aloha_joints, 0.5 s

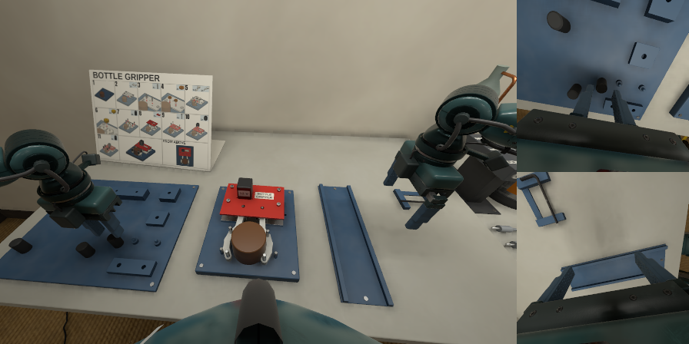R joints 95 69 -91 115 -87 93 -39, 400 -310 937, 0 0 -100, -100 9 0, 110. L joints 97 78 -103 124 -92 84 -139, 357 331 887, 0 0 -100, -8 -100 0, 34. Torso joints 344. Base. Head 0 42. Camera 113 0 1279, 74 0 -67, 0 -100 0
[1.699, 1.367, -1.798, 2.157, -1.608, 1.469, -2.432, 0.31, 1.655, 1.209, -1.584, 2.009, -1.514, 1.618, -0.677, 1.00, 0.344, 0.000, 0.000, 0.000, 0.001, 0.733]

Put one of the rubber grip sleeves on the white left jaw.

[1.682, 1.370, -1.807, 2.155, -1.627, 1.452, -2.434, 0.31, 1.655, 1.208, -1.585, 2.009, -1.514, 1.618, -0.677, 1.00, 0.344, 0.000, 0.000, 0.000, -0.002, 0.733]
